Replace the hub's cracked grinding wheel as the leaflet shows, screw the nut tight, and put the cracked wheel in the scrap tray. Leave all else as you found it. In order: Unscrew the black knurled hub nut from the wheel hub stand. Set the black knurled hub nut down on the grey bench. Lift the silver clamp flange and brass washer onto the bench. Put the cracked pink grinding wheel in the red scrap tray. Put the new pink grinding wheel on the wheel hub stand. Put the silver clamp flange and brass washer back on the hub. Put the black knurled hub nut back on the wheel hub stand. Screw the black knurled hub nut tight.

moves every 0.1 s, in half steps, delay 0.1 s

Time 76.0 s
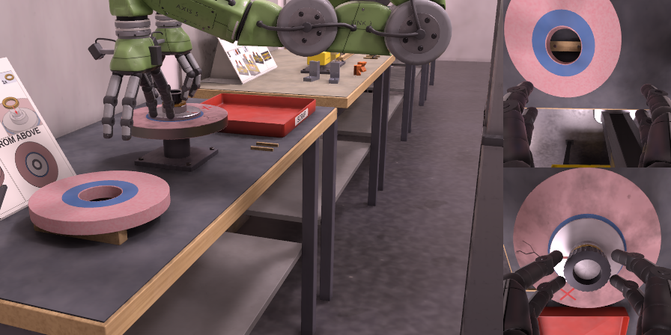C519 R456572582499600501406498535058t519463647i518538646m482538647r482463646e531533580 L453566500501600501536499593126t518574647i518426647m482426647r482574647e528525491

Rt500502500i500498500m500498500r500502500
R504498501t500508500i500493500m500493500r500507500
Rt500505500i500489500m500489500r500510500
Rt500506500i500495500m500495500r500505500
Rt500505500i500495500m500499500r500499500
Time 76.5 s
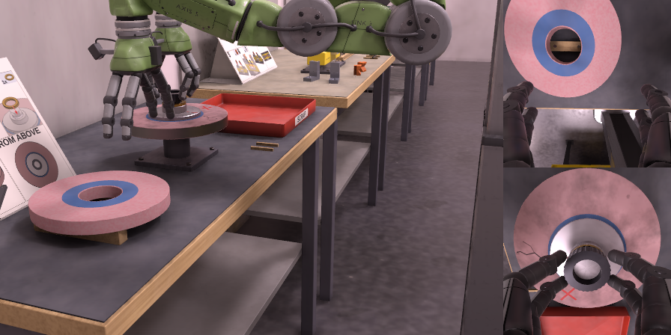C519 R456572582499600501406499535047t519469647i518532647m482532647r482468647e530533580 L453566500501600501536499593126t518574647i518426647m482426647r482574647e528525491

Rt500506498i500492498m500491498r500509498
Rt500515495i500478493m500476493r500524493
Rt499524491i500466486m500464486r500536486
Ri500467487m500466487r500534487
Rt499521493i500470489m500468488r500532489
Rt499520493i500472489m500470489r500530489
Rt499519494i500473490m500471490r500529490
Rt499518494i500473491m500472490r500528491
Ri500474491
R506494502500492500500m500473491r500527491
